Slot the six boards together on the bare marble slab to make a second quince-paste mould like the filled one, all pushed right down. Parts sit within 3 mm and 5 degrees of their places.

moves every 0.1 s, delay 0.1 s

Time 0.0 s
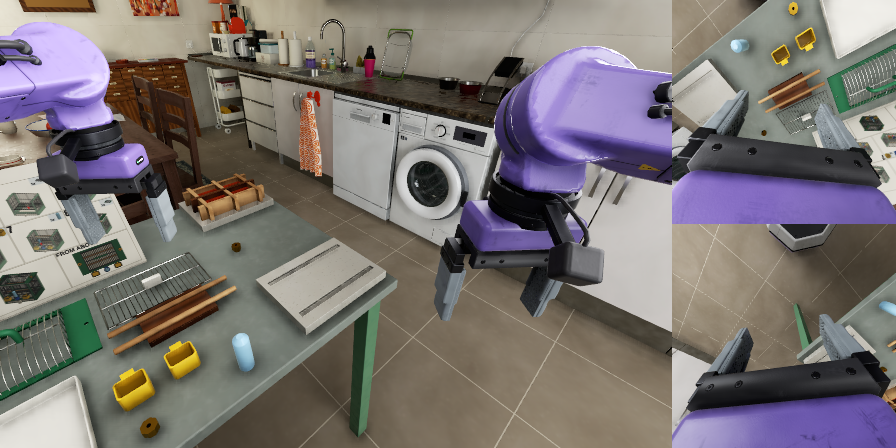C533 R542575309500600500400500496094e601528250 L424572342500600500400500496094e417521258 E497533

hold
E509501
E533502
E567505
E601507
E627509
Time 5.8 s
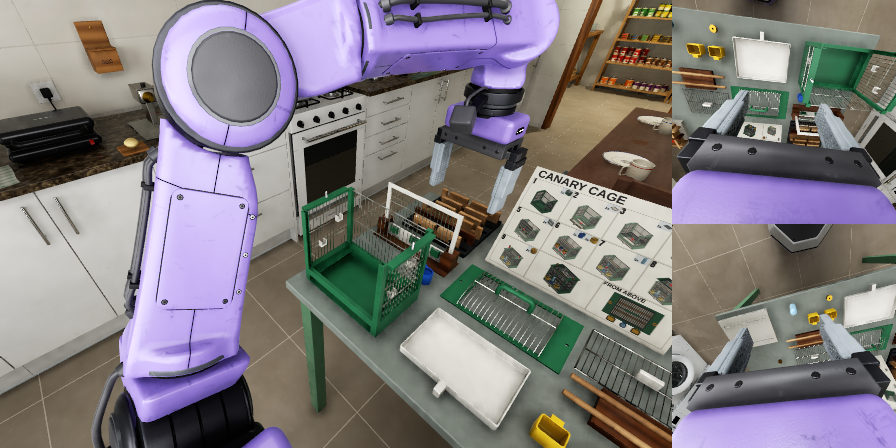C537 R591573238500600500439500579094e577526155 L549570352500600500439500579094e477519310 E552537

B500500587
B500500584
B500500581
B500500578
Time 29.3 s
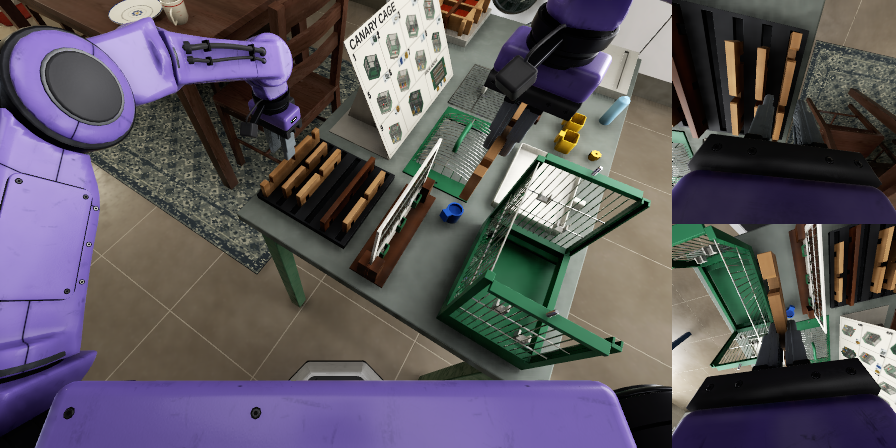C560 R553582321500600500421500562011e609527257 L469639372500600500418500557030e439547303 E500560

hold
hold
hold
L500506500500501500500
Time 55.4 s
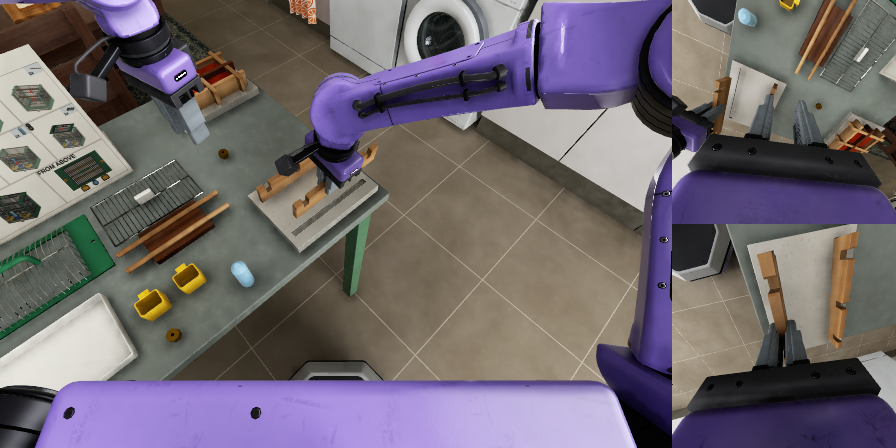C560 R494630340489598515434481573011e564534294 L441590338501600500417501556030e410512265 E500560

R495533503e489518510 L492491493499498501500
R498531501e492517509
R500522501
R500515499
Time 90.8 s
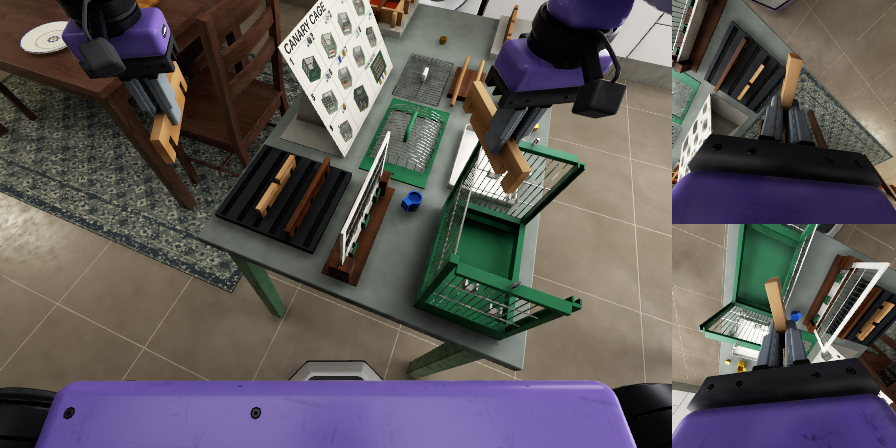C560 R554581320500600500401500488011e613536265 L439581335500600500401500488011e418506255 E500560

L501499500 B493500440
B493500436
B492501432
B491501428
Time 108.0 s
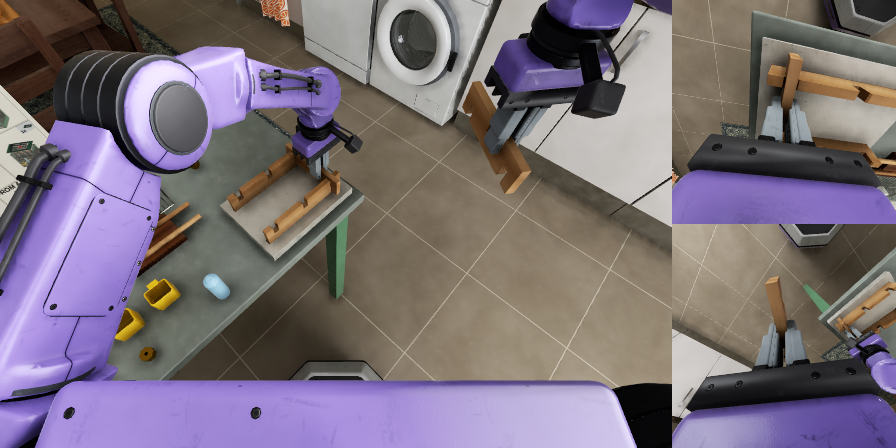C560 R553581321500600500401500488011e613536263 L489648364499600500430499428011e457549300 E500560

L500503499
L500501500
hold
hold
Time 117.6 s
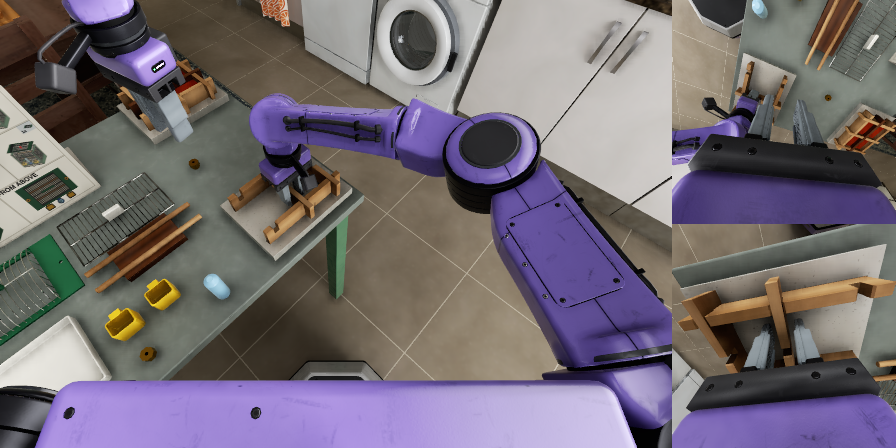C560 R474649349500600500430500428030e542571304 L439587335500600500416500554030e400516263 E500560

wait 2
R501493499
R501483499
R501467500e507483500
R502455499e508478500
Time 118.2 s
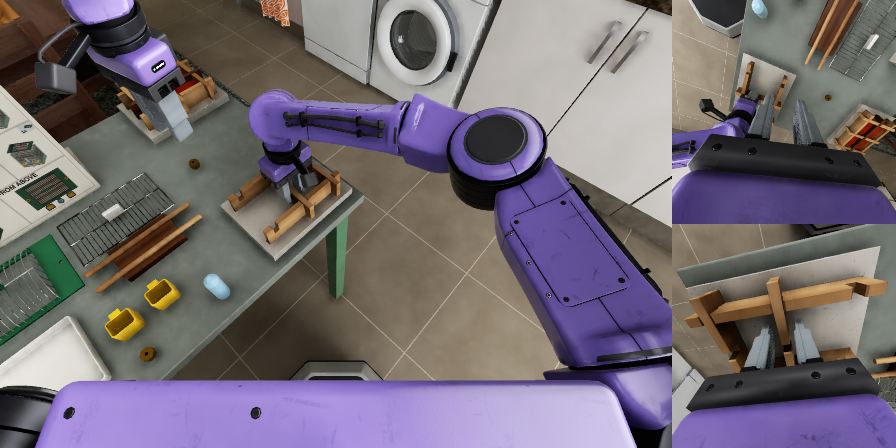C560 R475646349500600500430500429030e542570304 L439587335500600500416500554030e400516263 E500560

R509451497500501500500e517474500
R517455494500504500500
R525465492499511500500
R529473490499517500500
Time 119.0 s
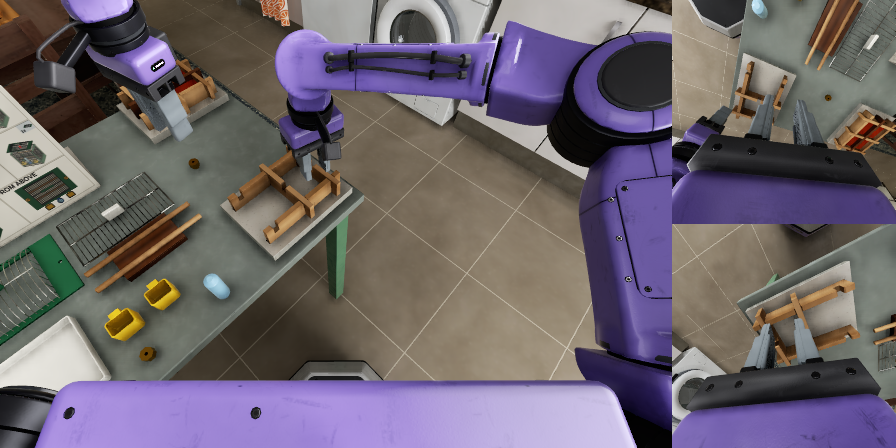C560 R491620343499600501413500451030e561550302 L439586335500600500416500554030e400516262 E500560

R547476484499523499500e543475482
R547476484499523499500
R546476484499523499500
R546476484499523500500
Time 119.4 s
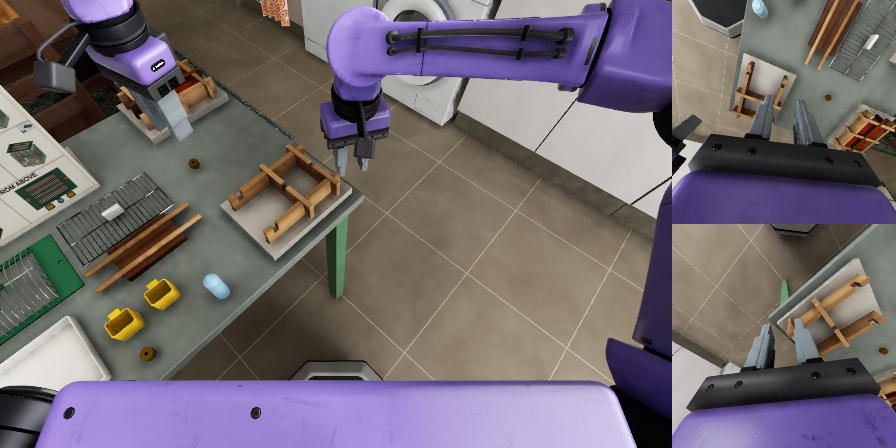C560 R508611337499600501402500478030e577541295 L439586335500600500416500554030e400516263 E500560

R546475484499523500500e538483471
R547475484499523499500e537486470
R547475485499523499500e535488468
R547476485499523499500e533489466
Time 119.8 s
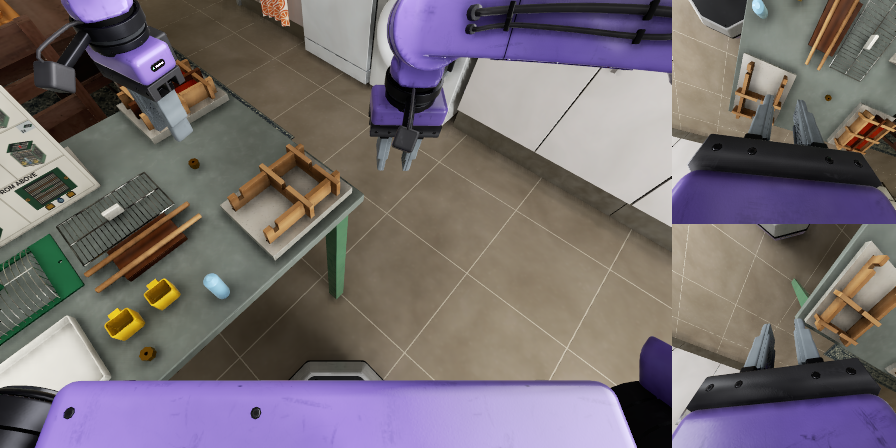C560 R524602331499600501400499506030e591534285 L439586335500600500416500554030e399516263 E500560

R546476485499523500500e532492465
R546476484499523500500e530495464
R546476484499522499500e528497464
R543477485499521499500e524500466
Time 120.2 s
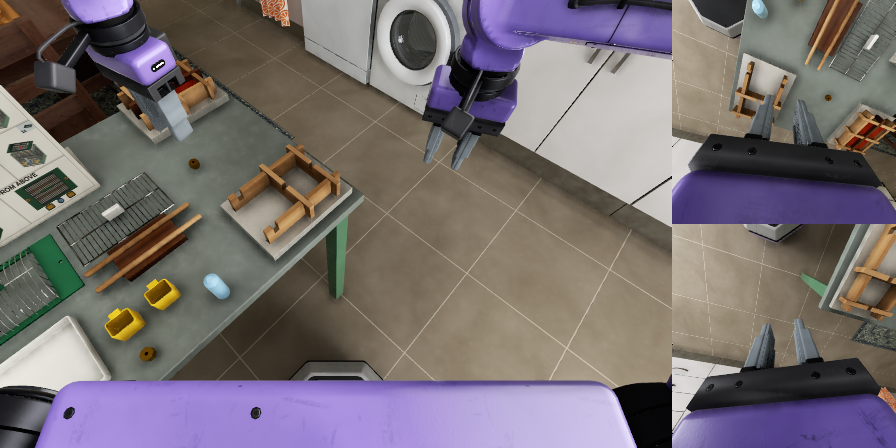C560 R541593325499600501406499535030e603531271 L439586335500600500416500554030e400516263 E500560

R535481488499517499500
R525487492499512499500
R514494496499507499500
hold
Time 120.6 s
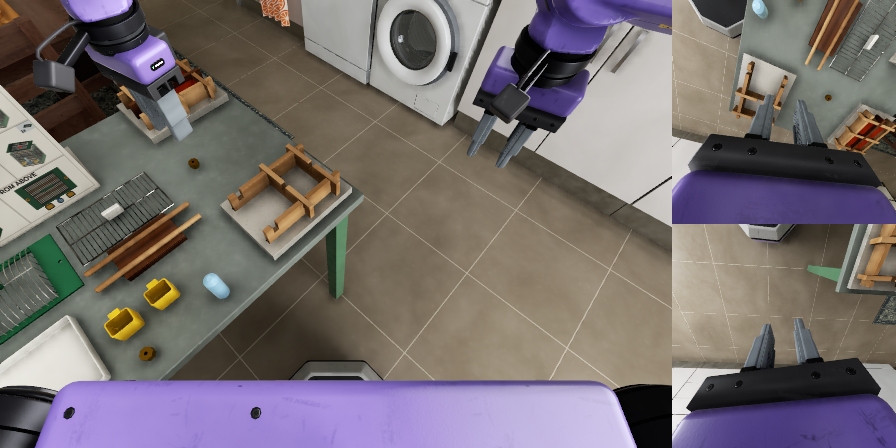C560 R553586321499600501415499552030e611531261 L439586335500600500416500554030e399516263 E500560

R501500500
hold
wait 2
B500500502
B500500507
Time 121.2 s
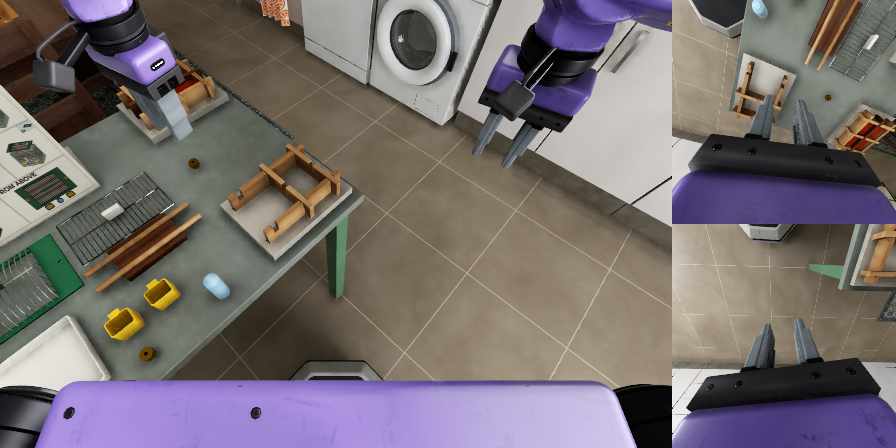C560 R553586321500600500416500554030e611531259 L439586335500600500416500554030e400516263 E500560

B500500513
B500500518
B500500522
L499500499 B500500527
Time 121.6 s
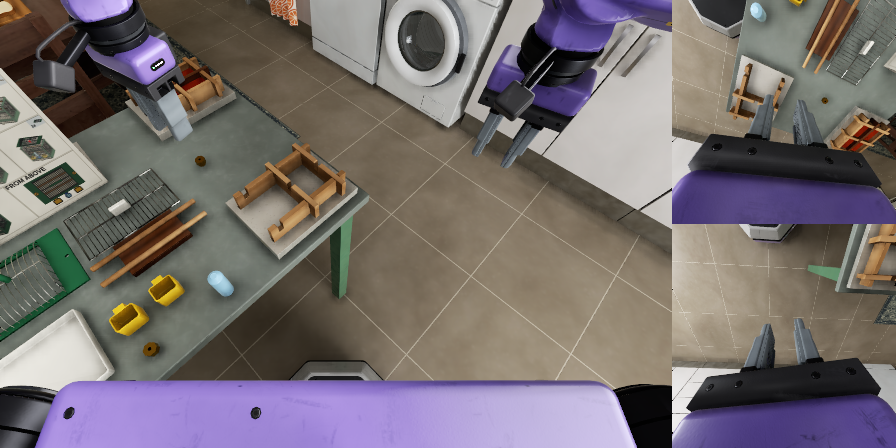C560 R553586321500600500416500554030e611531259 L439586335500600500416500554030e399516262 E500560

B500500533
B500500538
R499500500 B500500542
B500500546
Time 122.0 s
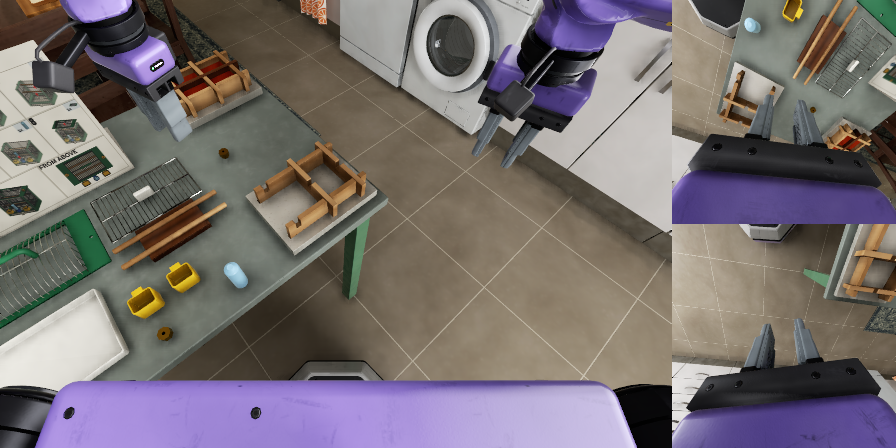C560 R553586321500600500416500554030e611531260 L439586335500600500416500554030e399516262 E500560

B500500551
B500500555
R499499500 B500500559
B500500563
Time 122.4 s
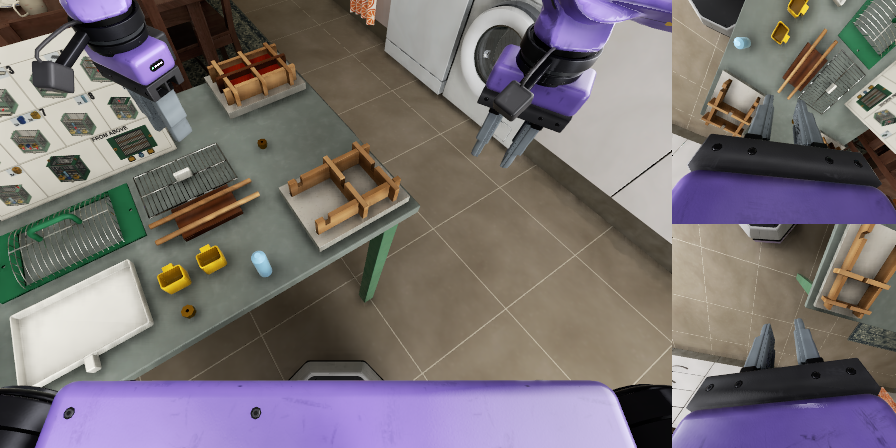C560 R553586321500600500416500554030e611530260 L439586335500600500416500554030e399516262 E500560

L499500499 B500500567
B500500570
B500500573
B500500576
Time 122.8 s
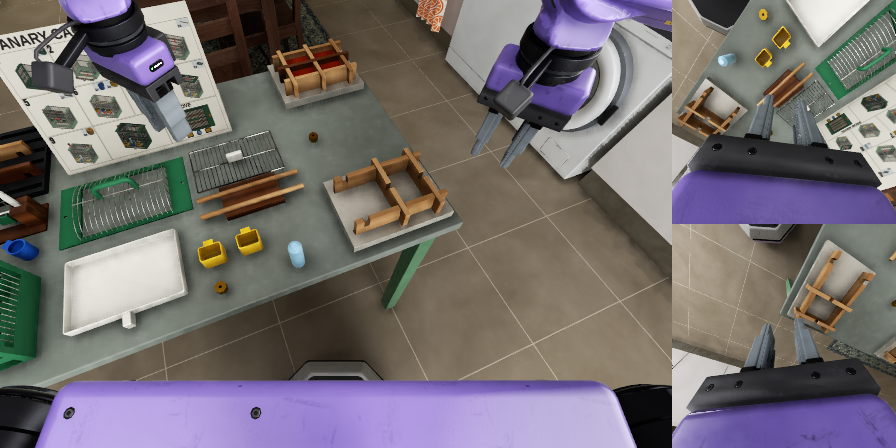C560 R553586321500600500416500554030e611530260 L438586335500600500416500554030e399516262 E500560

B500500579
B500500581
B500500584
R499500500 B500500586
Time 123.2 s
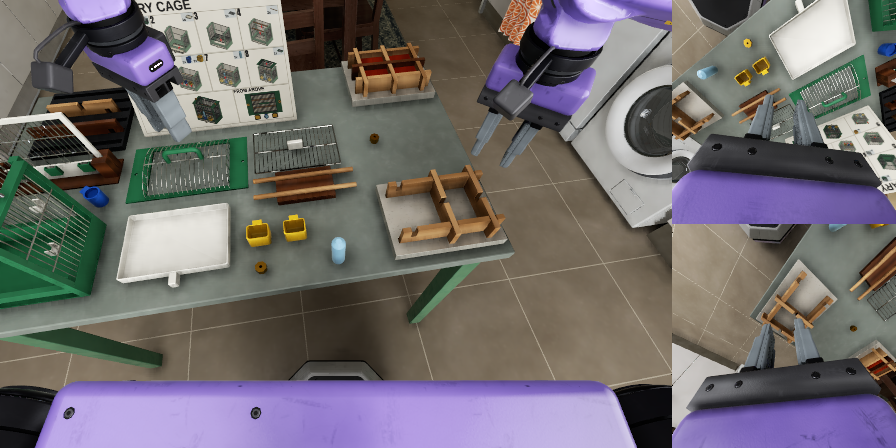C560 R553586321500600500416500554030e611530260 L438586335500600500416500554030e399516262 E500560

B500500588
L499500500 B500500589
B500500590
B500500591
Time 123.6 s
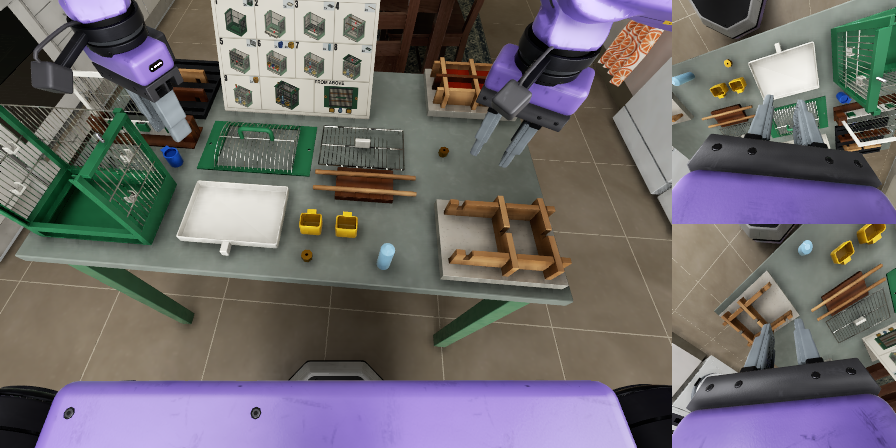C560 R553586321500600500416500554030e611530260 L438586335500600500416500554030e399516262 E500560

B500500591
B500500592
B500500592
B500500592
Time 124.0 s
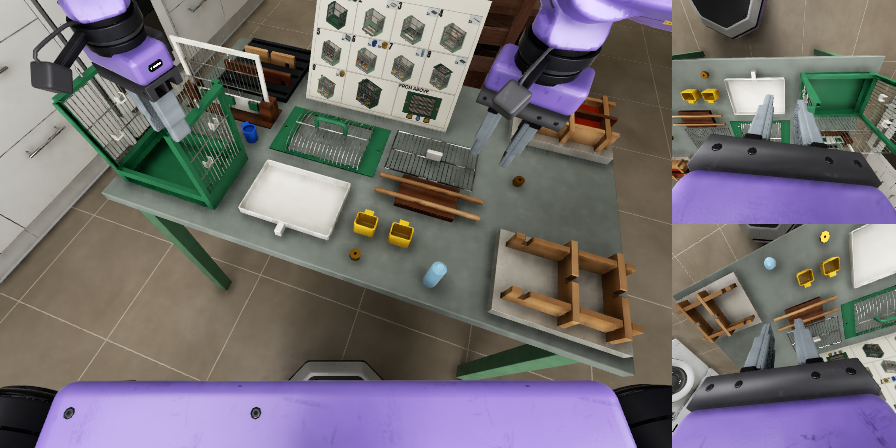C560 R553586321500600500416500554030e611530260 L438586335500600500416500554030e399516262 E500560

B500500591
B500500590
B500500589
B500500587
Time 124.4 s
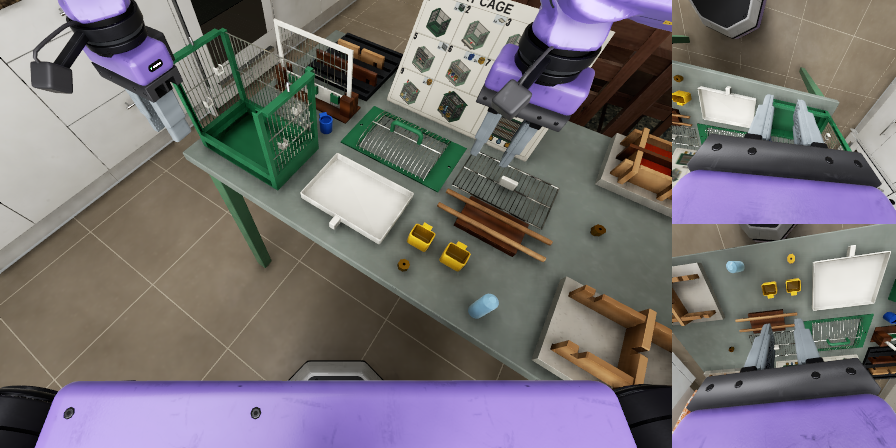C560 R553586321500600500416500554030e611530260 L438586335500600500416500554030e399516262 E500560

B500500586
B500500584
B500500581
B500500578
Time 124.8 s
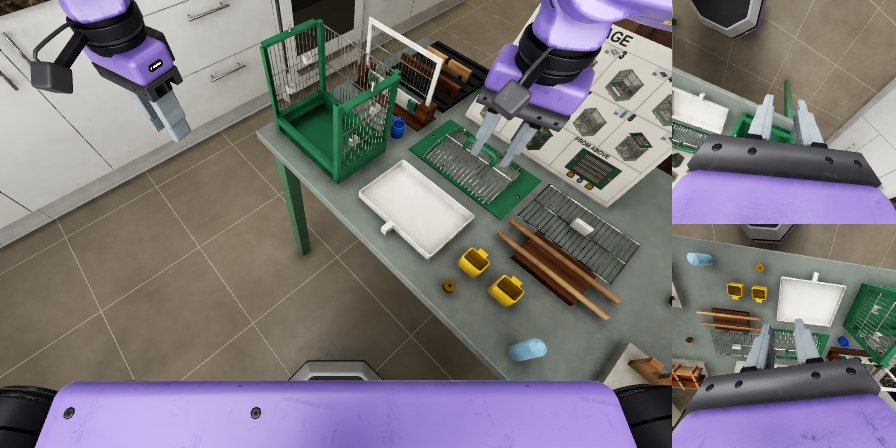C560 R553586321500600500416500554030e611530260 L438586335500600500416500554030e399516262 E500560

B500500575
B500500573
B500500569
R501500499 B500500566
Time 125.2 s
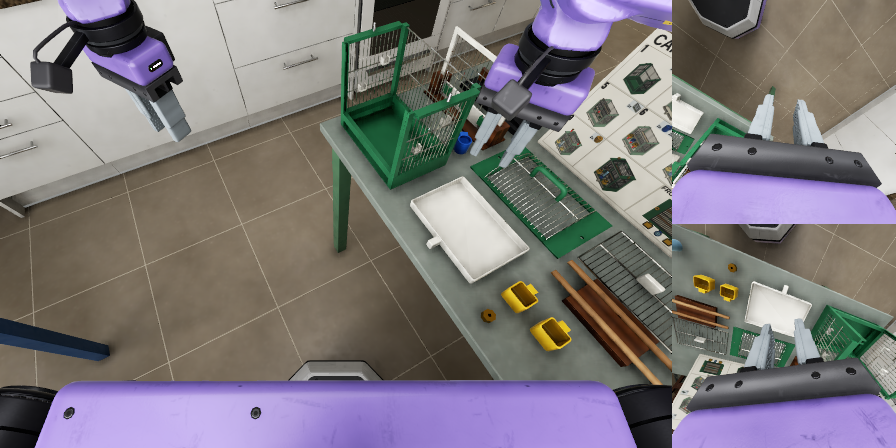C560 R553586321500600500416500554030e611530260 L438586335500600500416500554030e399516262 E500560

B500500562
L501499500 B500500558
B500500553
B500500549
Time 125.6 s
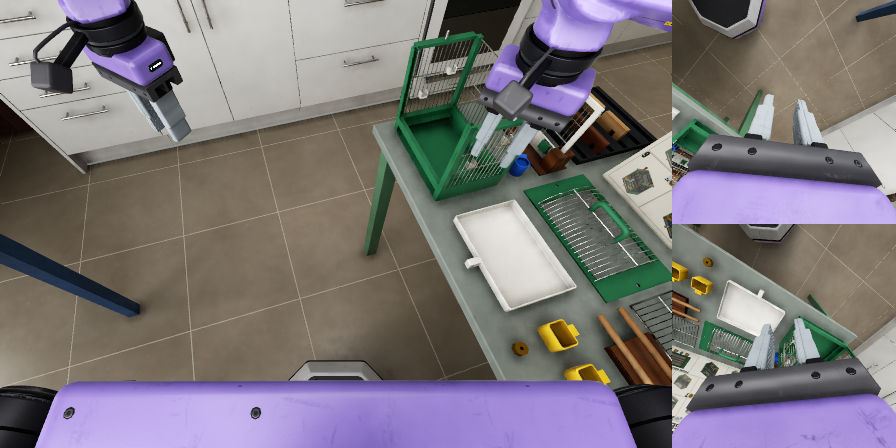C560 R553586321500600500416500554030e611530260 L438586335500600500416500554030e399516262 E500560

B500500545
B500500541
L501500500 B500500536
B500500531
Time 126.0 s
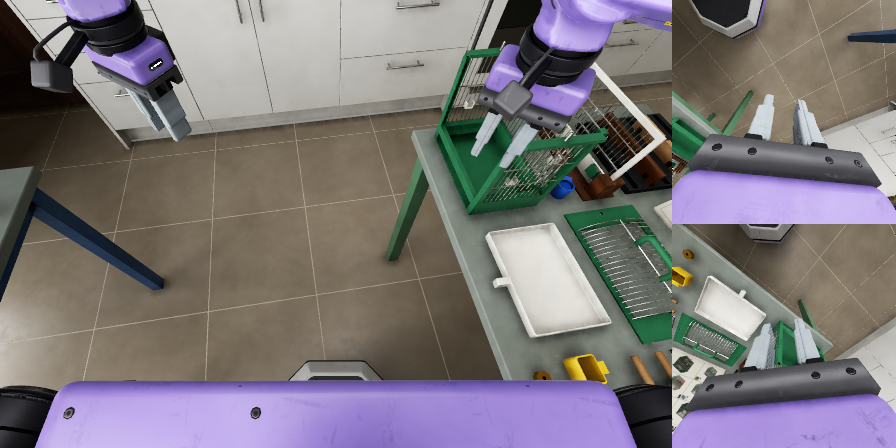C560 R553586321500600500416500554030e611530260 L438586335500600500416500554030e399516262 E500560

R501500500 B500500526
B500500521
B500500515
R501500499 L501500500 B500500510
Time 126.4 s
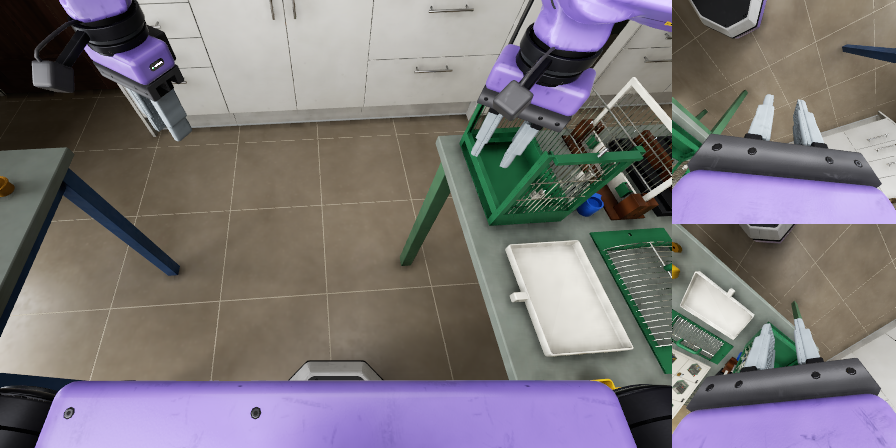C560 R553586321500600500416500554030e611530260 L439586335500600500416500554030e400516262 E500560

B500500505
hold
hold
hold
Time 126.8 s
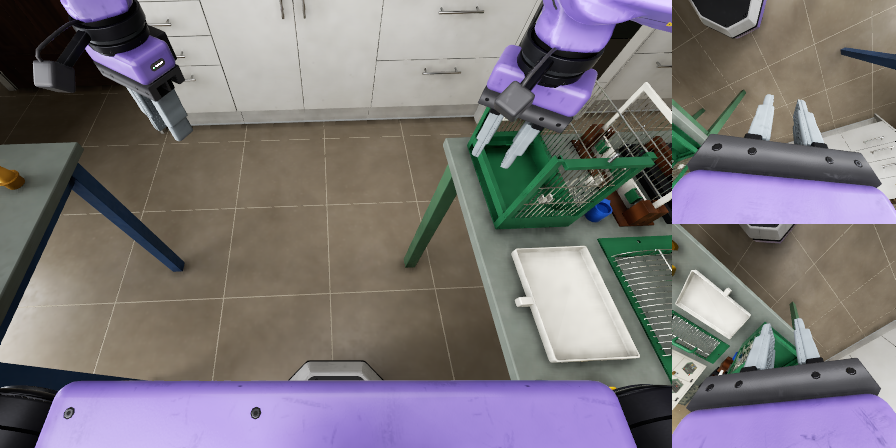C560 R553586320500600500416500554030e611531259 L439586335500600500416500554030e400516262 E500560

B503500500
B508500500
B515500501
B520500501
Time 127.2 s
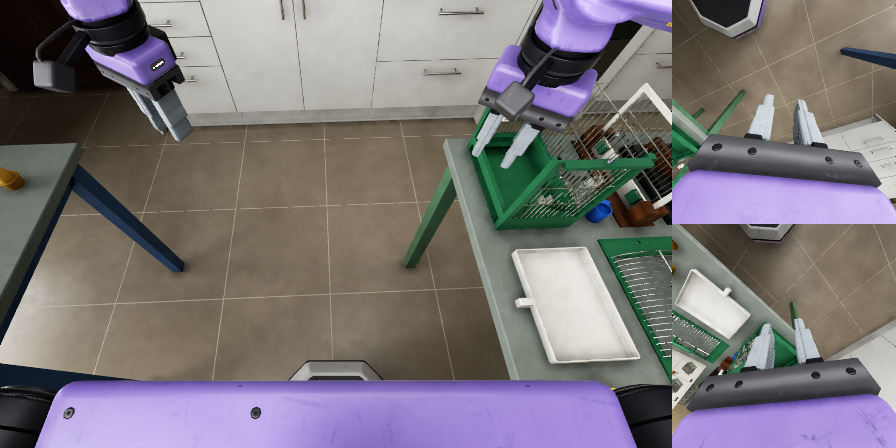C560 R553586321500600501416500554030e611531260 L439586335500600500416500554030e400516263 E500560

B526500501
B532500501
B537500502
B542500502
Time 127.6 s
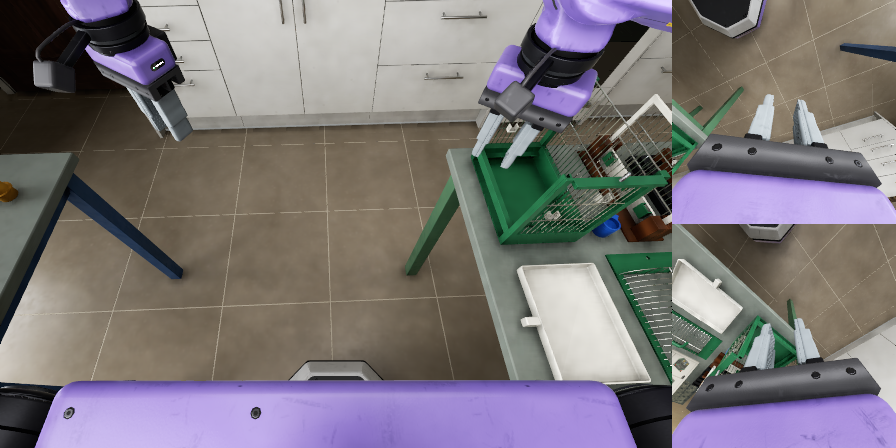C560 R553586321500600500416500554030e611531260 L439586335500600500416500554030e400516263 E500560

B547500502
B552500502
B556500503
B560500503
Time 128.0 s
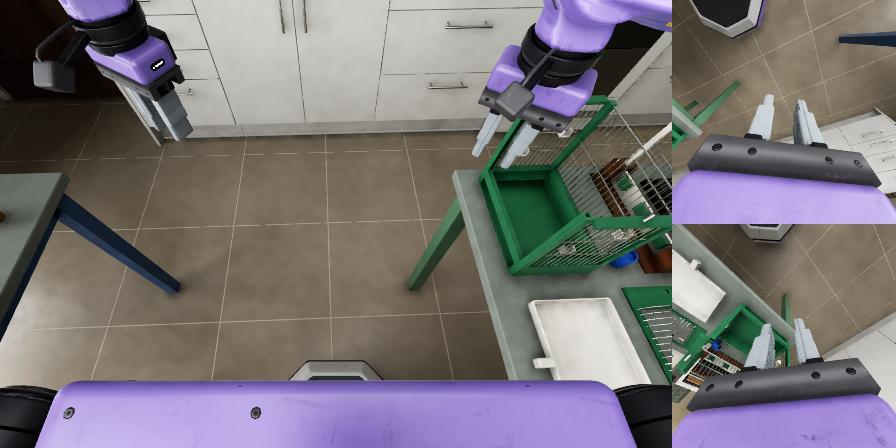C560 R553586321500600500416500554030e611531260 L439586335500600500416500554030e400516263 E500560

B563500503
B566500503
B570500504
B573501504
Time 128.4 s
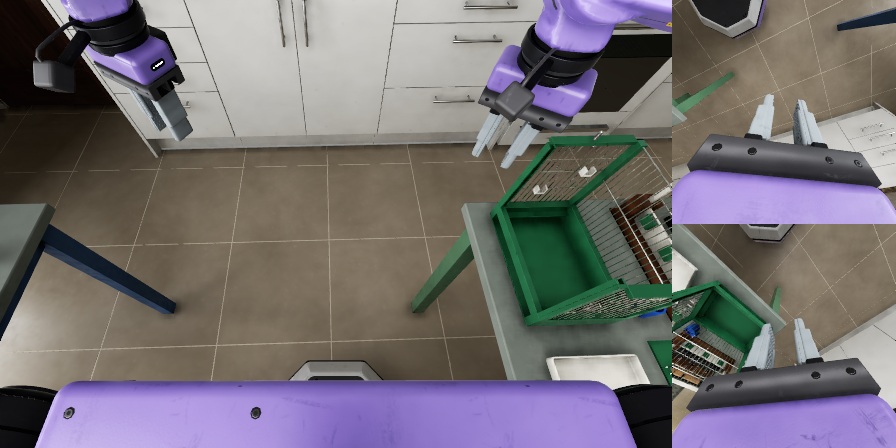C560 R553586321500600500416500554030e611531260 L439586335500600500416500554030e400516263 E500560

B574501504
B576500502
B577500501
B578500503
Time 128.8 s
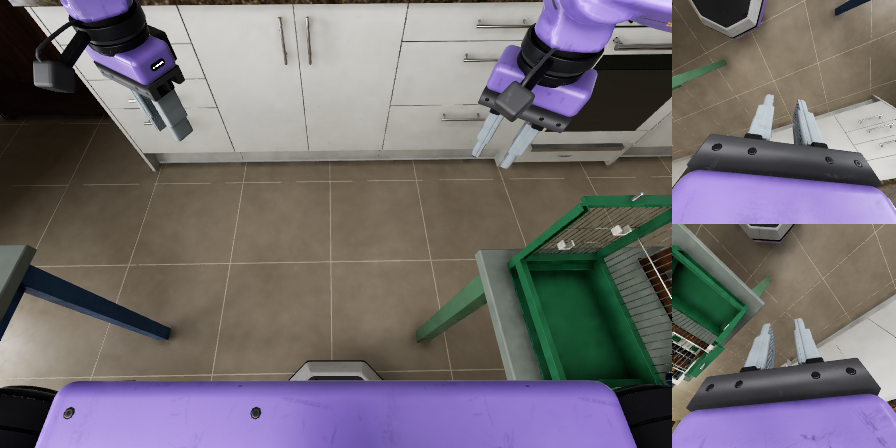C560 R553586320500600500416500554030e611531259 L439586335500600500416500554030e400516262 E500560

B578500504
B578500504
B578501504
B577501504
